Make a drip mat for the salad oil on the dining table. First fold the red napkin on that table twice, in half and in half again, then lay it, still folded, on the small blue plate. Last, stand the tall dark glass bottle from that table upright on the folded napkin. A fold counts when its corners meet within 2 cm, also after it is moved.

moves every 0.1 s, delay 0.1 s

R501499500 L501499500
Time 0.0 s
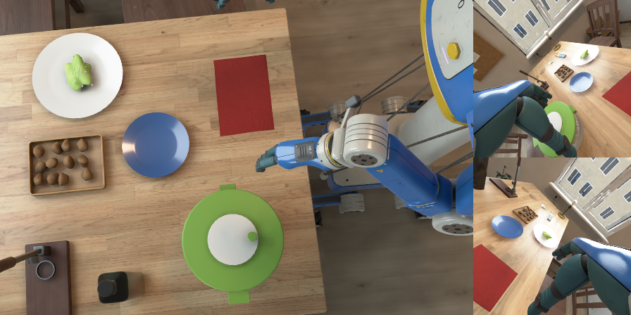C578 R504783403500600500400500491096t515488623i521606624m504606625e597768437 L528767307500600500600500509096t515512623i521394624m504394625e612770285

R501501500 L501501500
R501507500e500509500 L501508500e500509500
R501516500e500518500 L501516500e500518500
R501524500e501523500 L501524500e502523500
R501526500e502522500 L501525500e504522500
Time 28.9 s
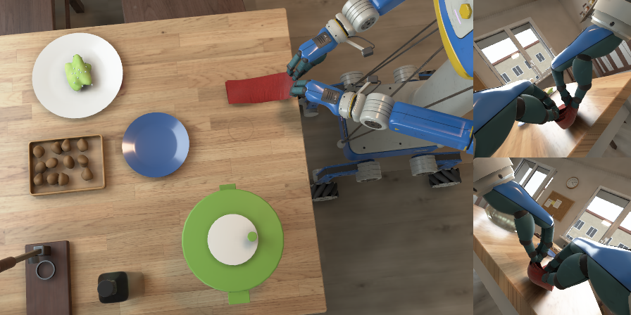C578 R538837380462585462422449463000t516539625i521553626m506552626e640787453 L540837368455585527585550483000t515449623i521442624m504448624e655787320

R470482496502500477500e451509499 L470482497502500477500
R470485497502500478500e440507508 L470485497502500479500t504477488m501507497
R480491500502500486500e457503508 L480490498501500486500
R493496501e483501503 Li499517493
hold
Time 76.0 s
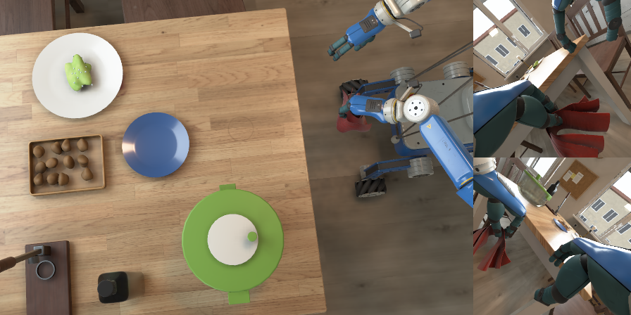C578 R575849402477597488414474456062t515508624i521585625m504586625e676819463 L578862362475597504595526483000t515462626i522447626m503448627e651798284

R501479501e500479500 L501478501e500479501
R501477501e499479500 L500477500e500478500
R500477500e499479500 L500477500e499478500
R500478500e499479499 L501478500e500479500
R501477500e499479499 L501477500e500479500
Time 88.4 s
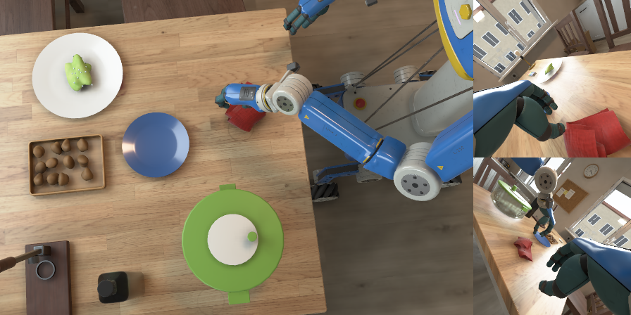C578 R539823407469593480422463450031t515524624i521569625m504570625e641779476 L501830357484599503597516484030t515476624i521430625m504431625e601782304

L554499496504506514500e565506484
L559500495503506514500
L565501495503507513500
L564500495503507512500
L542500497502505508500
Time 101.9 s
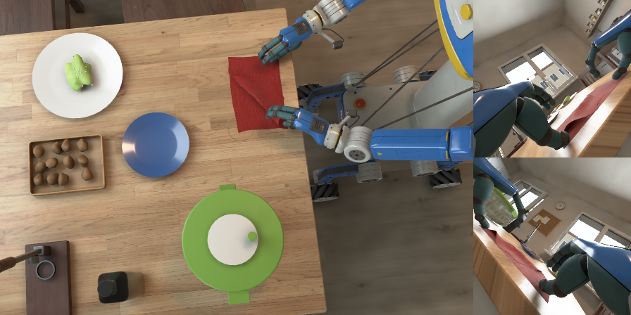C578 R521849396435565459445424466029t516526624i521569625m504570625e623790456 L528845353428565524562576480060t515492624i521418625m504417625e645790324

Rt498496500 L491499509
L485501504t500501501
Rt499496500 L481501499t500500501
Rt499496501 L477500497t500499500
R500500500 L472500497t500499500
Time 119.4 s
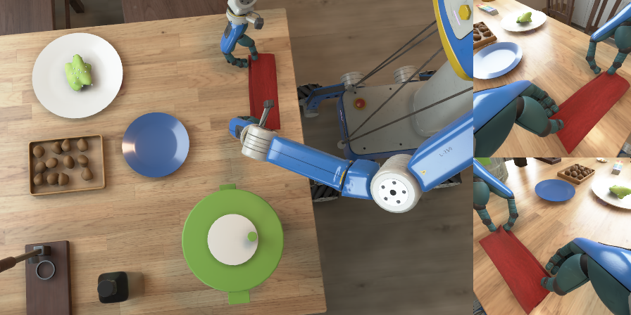C578 R507848394554580474418544463018t515530624i521563625m504564625e569776458 L513848350547580539588456483018t515470625i521437625m504437625e583769297

R483495498499500511500 L483495499499500511500
R484493499499500514500t500494500i500505500m500505500 L484493499499500514500t500505500i500494500m500495500
R493489500498500517500 L493488499498500517500t500505500m500495500e512500485
R503483500498500518500 L503482500498500518500
R511476501498500519500 L511477501498500519500
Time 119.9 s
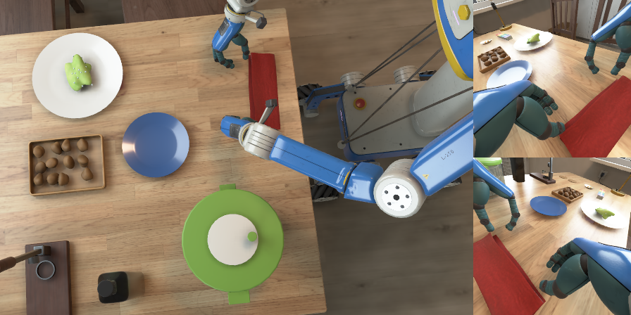C578 R500845393535589472410523462030t515524624i521569625m504569625e571776460 L505845349527589536596477484029t515475625i521431625m504431625e585769294

R514473501498500521500 L514474501498500521500
R515477502498500521500 L515476502498500521500
R516483501497499521500 L516482503498500521500
R516490501497500521500 L515490504498500521500
R517496500498500521500 L516497506498500522500
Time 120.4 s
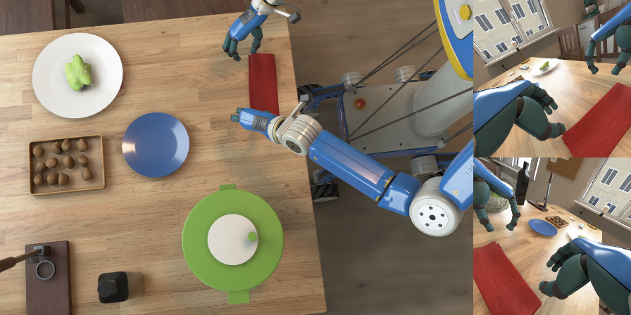C578 R505835394504595468408491461031t515524624i521570626m504570625e589781471 L510835350496595532598509485031t515476624i521430626m504430625e603773286

R518499499498500521500 L517500509498500522500
R519500499498500522500 L518500513498500521500
R521500499498500522500 L519500517498500521500
R522500498497500521500 L520501519498500522500
R523501497497500521500 L521502522497500522500
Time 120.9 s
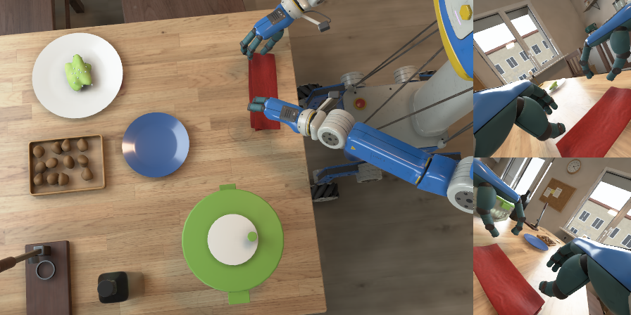C578 R513834394465586463420452463031t515524624i521570626m504570625e612787469 L518834356458586528586548483031t515476624i521430626m504430625e628785299

R524502497498500522500 L521502524497500522500
R526503497498500523500 L523502527498500522500
R524502497498500521500 L522502526498500521500
R516500498498500514500 L514501517498499514500
R506499499 L505499507
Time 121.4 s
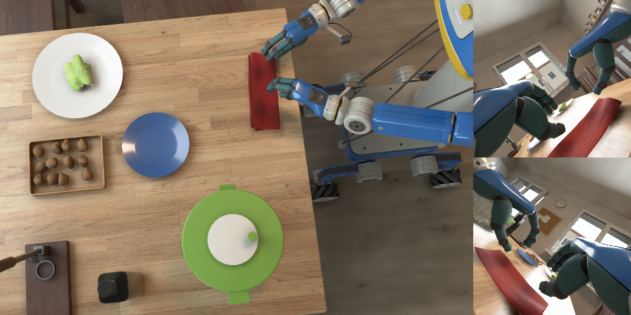C578 R524835392436566460444425466031t515524624i521570626m504570625e630788461 L527835369429566524563575480031t515476624i521430626m504430625e648789330

R500499499
L500499499501501500500
hold
hold
hold
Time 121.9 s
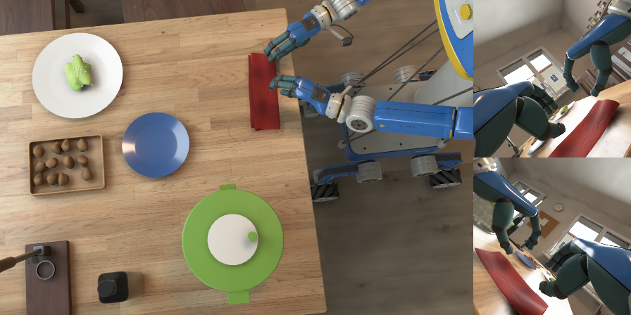C578 R525835392435564460445423466031t515524624i521570626m504570625e632788459 L528835369427564524561577480031t515476624i521430626m504430625e649789333

R501498500
R501498500 L501497500
R502498500
hold
hold
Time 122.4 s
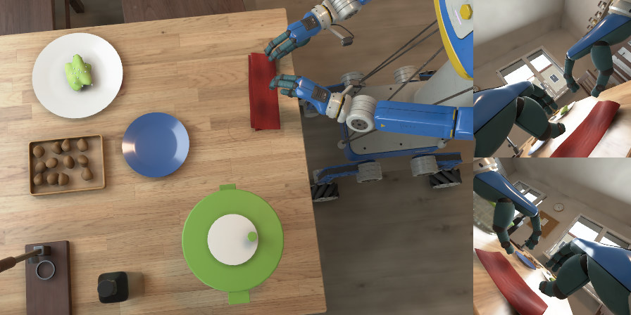C578 R525835392435564459445423466031t515524624i521570626m504570625e632788460 L528834370427564524561577480031t515476624i521430626m504430625e649789333

hold
R479511499500495500500 L489511509500499500500
R460522499500492500500 L479522517500498500500e470504521
R463524501500494500500 L480525516e469504514
R483522501 L489522506e478502502
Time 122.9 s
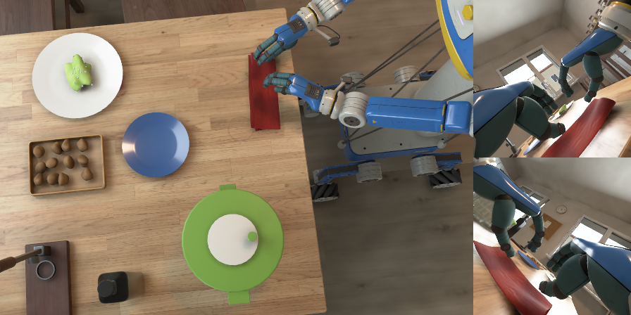C578 R515840392437564455448423463031t515524624i521570626m504570625e620789461 L523840374427564523561577481031t515476624i521430626m504430625e643790338

R496518499 L497518500e484502497
R500513498 L500513498e486502496
R500507499501500500500 L500508498e490502496
R501504500 L499504499e494501496
R505502500500503500500 L498502498e495500493
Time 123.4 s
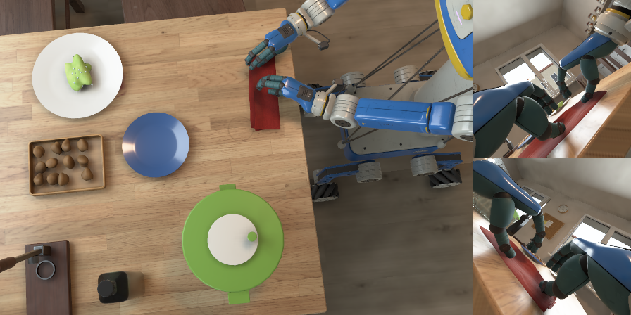C578 R512848391438564455448423462030t515525624i521570626m504570625e611790458 L520848374427564523561577481030t515475624i521430626m504430625e634791337

R511501500500505500500t501498501 L497501496499501500500
R516500499500506500500 L497500495500503500500t499504500
R517499498500505500500t501495502 L497500495500504500500
R516499496500503500500 L496500495500505500500t499505501
R514500495501502500500t501495501 L495500495500506500500t499506501
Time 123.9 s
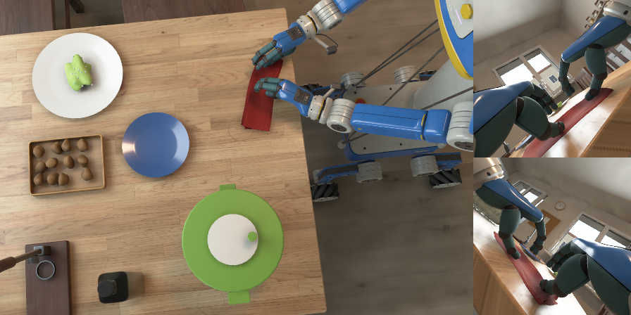C578 R518848391435564459446423466029t515526624i521570626m504570625e618790455 L518849373428564526560577479029t516474624i521430626m504430625e631791332

R514500494t501495501 L495500496500507500500
R514500492500502500500t501494500 L495500496500507500500t498506501
R514500490 L495500496500507500500t498507501
R512501489500501499500t501493500 L494500496500506500500
R511501488500501499500 L494501496499506500500
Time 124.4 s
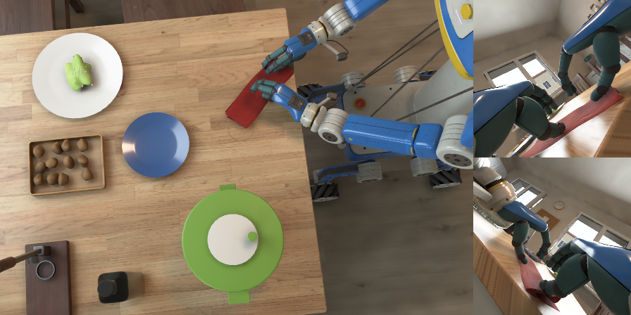C578 R524848388434564461445423468030t515525624i521570626m504570625e625790451 L516848371431564534557577472030t516475624i521430626m504430625e625791323

R511501487 L494501497499506500500t497507501
R509500486500501500500t501493501 L494501497500505500500
R508500485 L493501497500504499500
R507501484500501500500 L492501497500504499500
R505501484t501493501 L493502498500503500500t496507501
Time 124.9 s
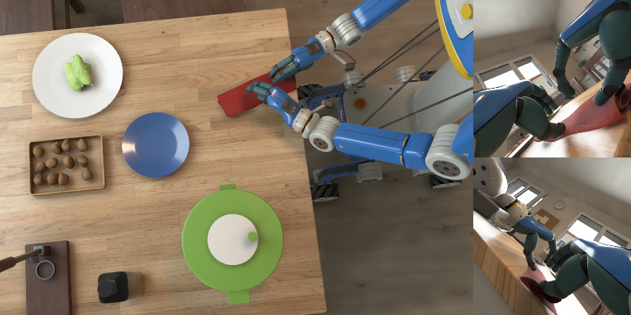C578 R529848381433564462444423469031t515524624i521570626m504570625e629790445 L513848370435564540555577467031t516476624i521430626m504430625e619789317

R503501484 L493502498499502500500
R502501484 L494502499499501500500
R502501489 L495502500
R501499495t502493502 L497500500
R501488500 L499488500t495508500
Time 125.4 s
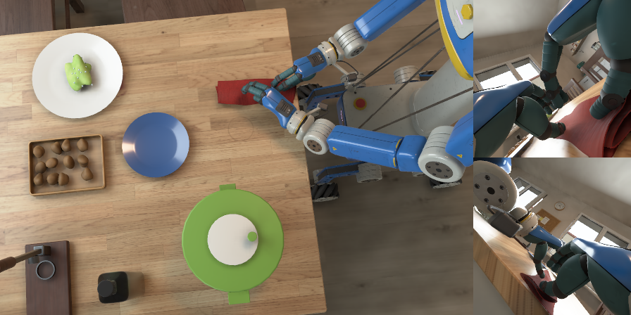C578 R530848374433564462444423469031t514524624i521570626m504570625e630790439 L510848370436564541554577465031t516476625i521430626m504430625e614789316

R502477501 L500477500
R503479501t501498500 L504479501t499501500
R505490502t499504499 L509490500500499501500t502495500
R507497505t499505499 L516497499500497501500t503494500
R509499508500499500500t499504499 L522499499500496500500
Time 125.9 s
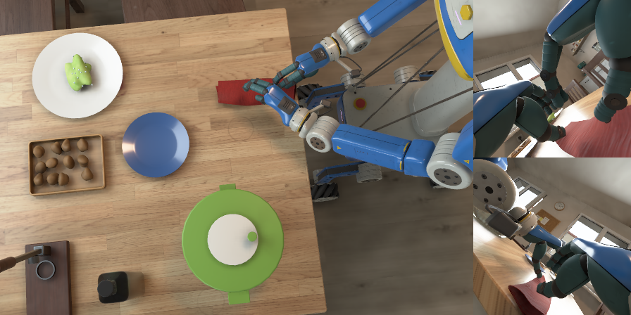C578 R530842374433564462444423469036t516519625i521570626m504570625e634789441 L511842370436565541555576465036t513481625i521430626m504430625e619789313

R512500511 L530500498500494500500
R515500513500499500500 L537500498500493501500
R519501515500498500500t500501500 L545501497500491501500
R521501517 L550502496500490500500
R523503519500498500500 L556503496500489500500
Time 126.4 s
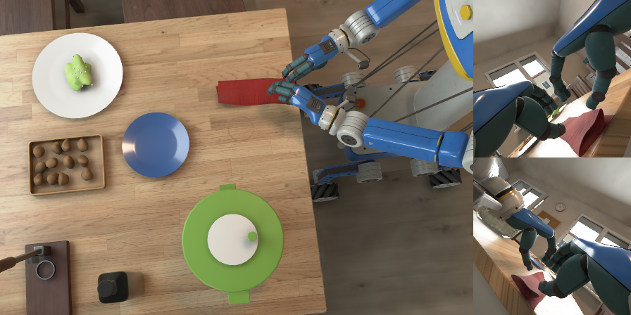C578 R537842380434565461444424467032t515523625i521570626m504570625e639788447 L527842368431564533558576472032t514477625i521430626m504430625e639790318

R523504519500498500500 L555503497500490500500
R516502513 L538502498500493500500
hold
hold
hold
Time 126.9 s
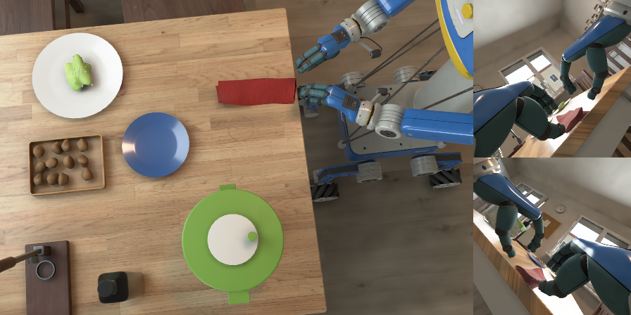C578 R546843387435564460445424466031t515524625i521570626m504570625e644785454 L548844367427565523561576480032t514477625i521430626m504430625e661785328

R499500499
hold
R501501500t500494500i500506500m500506500 L500501500t501505500i500495500m500494500
R499513495t500485500i500515500m500515500 L495513500t501514500i500485500m500485500
R496527491500499500500 L489526500
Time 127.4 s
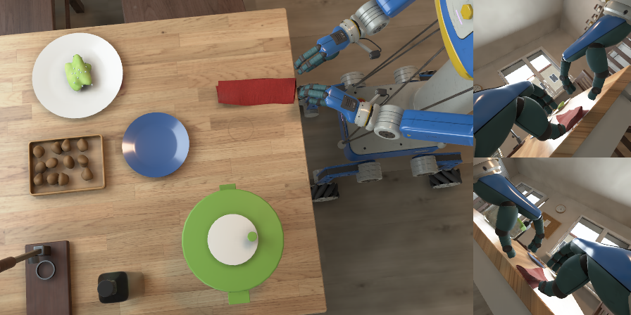C578 R545844387435564460445424466038t515521625i521573626m504573625e644785454 L547845367427565524561576480038t515479625i522427626m504427625e660785328

R493530490 L487530500
R493526493 L488527500
R494520496500500500500 L492520500
R496516499 L495515500
R498510500 L498510500
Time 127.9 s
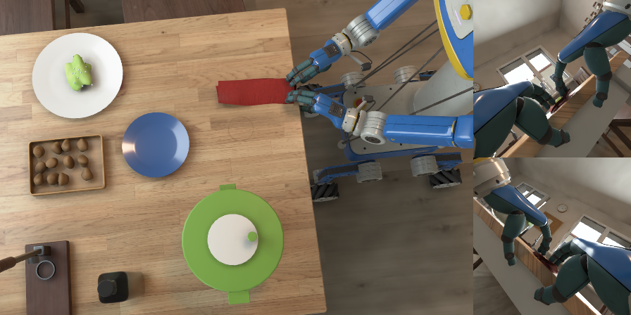C578 R542858383435564459446423466061t515509625i521584626m504585625e634789448 L542858367427564524561576480060t515491625i522415626m504415625e648789330

R499506500 L499506500
R501502500t500505500i500497500m500498500 L501502500500499500500t500496500i499504500m500502500
R501499500i500495500m500495500 L501499501m500505500
R501498499 L502499501t500496500i500505500
R501498499t500504500i500495500m500495500 L502498500t500496500i500505500m500505500
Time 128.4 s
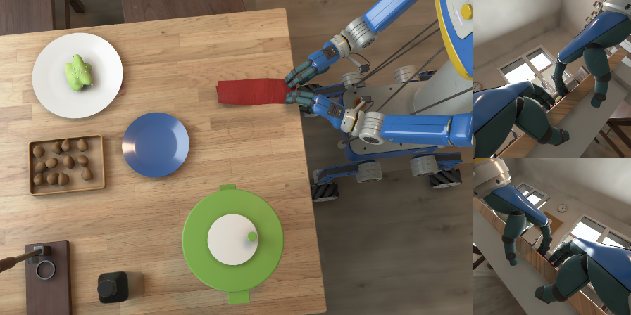C578 R542860383435564459446423466058t516512625i521585625m504584625e631790446 L541860367427564523561577481058t516488625i521414625m504417625e645790332

R502498499i500495500m500495500 L503498501i500505500m500505500
Rt500504500i500495500m500495500 L503498501t500497500i500505500m500505500
R503498500t499504500i500495500m500495500 L503498501t499496500i500505500m500505500
R502498500i500495500m500495500 L503498501i500510500m500505500
R502497500t500504500i500495500m500495500 L503498501t500496500i500505500m500506500
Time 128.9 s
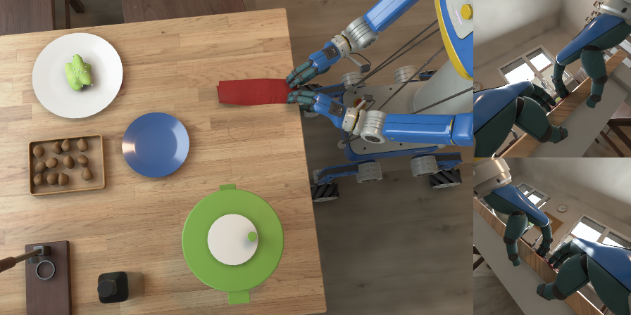C578 R542859383435564459446423466047t515517625i521580626m504579626e632790446 L542859367427564523561577481048t515484625i521419625m504422626e646790332

R502497499t500504500i500495500m500494500 L503498501t500496500i500505500m500506500
Rt500504500i500494500m500494500 L503498501t500495500i500500499m500506500
R502498499t500504500i500494500m500494500 L503497501t500495499m500507499
R502497499t500504500i500494500m500494500 L503497501t500495500i500499500m500507499
Rt500505499i500493499m500493499 L503498501t500495499i500504500m501503499
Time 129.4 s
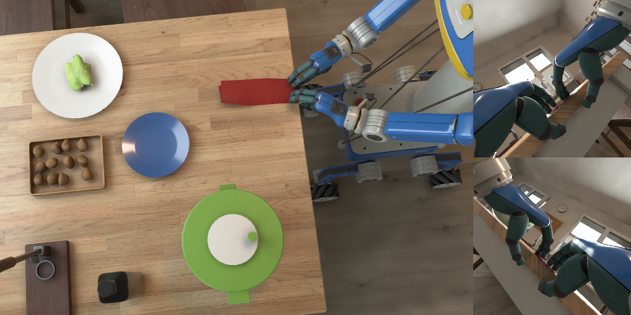C578 R543858382435564459446423466036t515523625i521574626m504574626e633789447 L543858368427564523561577481037t515477625i521422625m504428626e648789332

R501498500t500505500i500493500m500493499 L502498501t500497500m501506499
R501498500t500504500i500494500m500493499 L502497501t500496500i500512500m500506499
R502498499t500503500i500494499m500494499 L502496501i500511500
R502498499t500504500i500492499m500494499 L502497501t500497500i500511500m500506500
R502498499t500504500m500494500 L502497501t500496500i500506500m500505500
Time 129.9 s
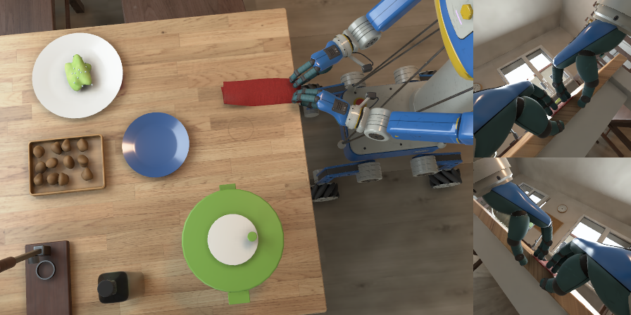C578 R543856382435564459446423466022t515529624i521566626m504566626e634789447 L544856368427564523561577480023t515471624i521432626m504434625e650789332

R502498500t500504500i500494500m500494500 L502498501i500507500m500505500
R502498500t500504500i500494500m500494500 L502498501t500496500i500501500m500506500
R502498500t500504500i500493500m500493499 L502498501t500496500i500500499m500506499
R501498499t500504500i500492499m500493499 L503497501t500496500m500507499
R501498499t499505500i500491499m500492499 Lt499496500m500507499
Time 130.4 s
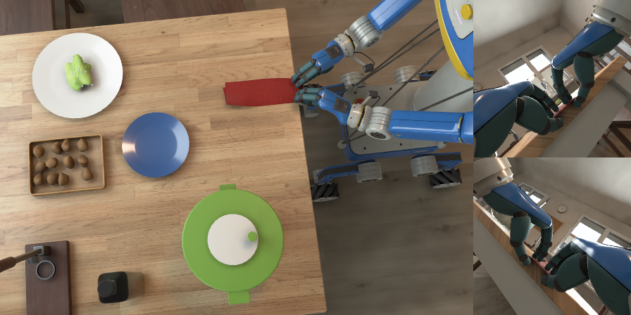C578 R544855382435564459446423466010t516535625i521560627m504560626e635789447 L545855369427564523561577480013t516465624i521436626m504440626e651788332

R502498500t499506500i500496499m500492499 L502498501t499496500m501507499
Rt500507500m500497499 L501498500t500495500m501502499
R502499500t501510497i500490497m501494497 L501498500t500494499
R500497500500500499500t502521492i499482494m501489495 L500496500t500494499
R498488500501500494500t503529486i498476490m501486493 L497486500501500495500t500493500
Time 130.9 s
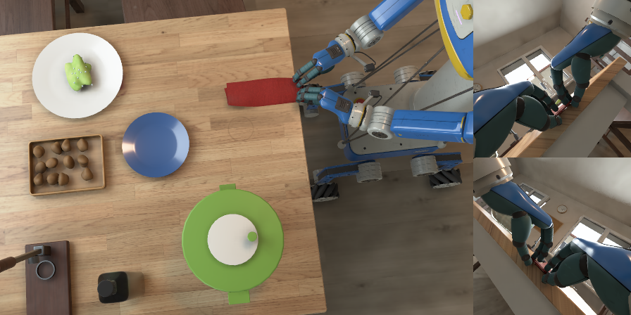C578 R544854381435564459446423466004t516538625i522557627m504557627e636788447 L546854369427564523561576480007t515461625i521435625m504442626e652788332

R495479500502500489500t503530486i497476490m501486494 L494476500501500489500t500494500
R492469500502500483500m501487494 L490467499502500483500t500495499
R488463500502501479500 L487462499502500480500t501491496i500505499m500505498
R485465499502501478500 L484465498503500479500t502479492i500513496m500510496
R482473498502500479500i497477489 L481472497503500479500t503470486i499519493m500513494
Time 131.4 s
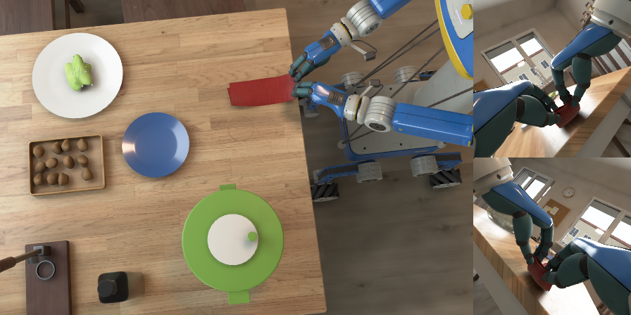C578 R540841381453580461428441464000t516540625i522555627m504554626e641786453 L542841369446580525579559482002t515457625i521438625m504443626e658786325

R477477497503499479500 L477476497503500479500t503469486i499516494m501513494
R474480497503499478500e461509504 L473479497502500479500
R471482497503500477500e446508508 L469482497502500478500
R471486498502500479500e441505508 L469485497502500479500
R481491499502500486500e460501503 L480490498501500486500
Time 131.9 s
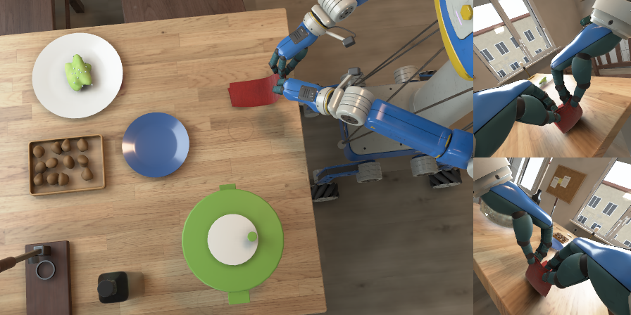C578 R530831379484592465412470462000t516540625i522555627m504554626e625790455 L532832367476592530594530485000t515455625i521440625m505442627e641789314

R494496500
hold
L502498500
hold
hold
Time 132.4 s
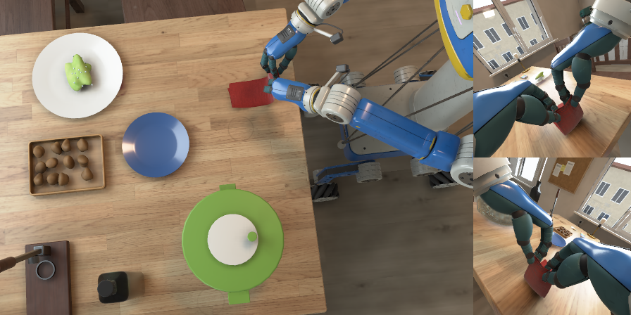C578 R526829379495594467410482461000t516540625i522555627m504554626e615790456 L527829367487594531597518485000t515455625i521439625m505442627e632789312

R479505498501500490500 L477504498501500489500
R459509496502500480500t501523490i497481492m500490495 L457509496502500479500t502476490i499512496m499512495
R450512495502500476500t501519492i497483493m500491495e417486492 L448512495503500476500t502481492i500510497m499511495
R453517497503500476500t501516494i498485494m501492496e422479492 L452517496502500477500t501484494i500508498m500510496
R459521499503500478500t501514495i499487495m501493497e431476484 L460521498502500478500t502485495i500507498e431477510
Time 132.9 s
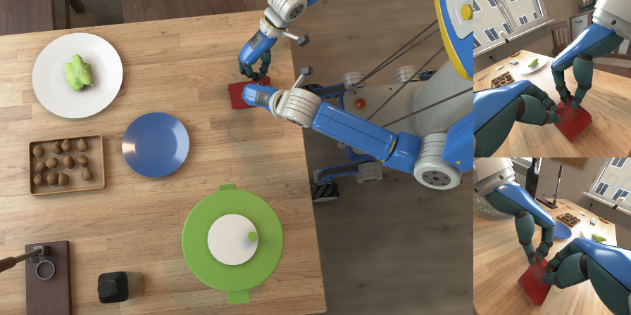C578 R511834377520593470408508461000t516540625i520555627m503554626e594788452 L512834365513593535599492485000t515456625i521439625m503442627e610787312

R467525498502500480500t500511496i500488496m501494497e437471478 L467524499502500480500t501487496i499506499e432470508
R473525498501500484500i499489496e445469474 L473525498502499484500t501487496m500509497e438466511
R477522499501500487500t500510496m500495497e455470468 L478524496501499487500t501488496m500508497e449468520
R486515499501500492500t500507497i499492497m500497498 L487516497500499492500t501491497i500504498m500505497
R496506500t499500499i499500498m500503499 L496506499t500501499i500501499m500500498
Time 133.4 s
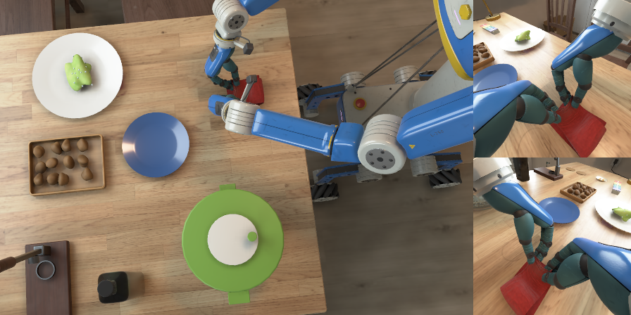C578 R497845376547584473415535462000t516539625i522555627m504553626e563773440 L498845364539584538592465484001t515457626i520439626m504443627e578772318

Rt499494500i500509500m500508499 Lt500510499i501499500m500496498
Rt499493500i500507499m500508500 Lt500511499m500495498
Ri500506499m500506500 Lt500511499
Ri500502499 Lt500505500i500499500
hold
